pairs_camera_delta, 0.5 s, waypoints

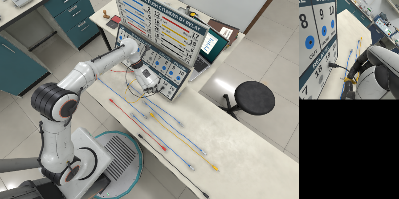R 13 -67 871, 4 46 89, 69 63 -35, 0, tips 25 53 154, 26 80 156, 10 65 89, -14 62 79, -31 60 72. Base. Camera 892, -5 -35 -93

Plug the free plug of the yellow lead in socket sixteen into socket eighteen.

position x=+5 y=-19 z=+26 rotation rx=-0.5 ry=-2.8 rz=-5.8 thumb thumb_x=+2 thumb_y=+13 thumb_z=-6 index index_x=+3 index_y=-12 index_z=-6 middle middle_x=+0 middle_y=+0 middle_z=+0 ring ring_x=+0 ring_y=+0 ring_z=+0 little little_x=+1 little_y=+0 little_z=-1
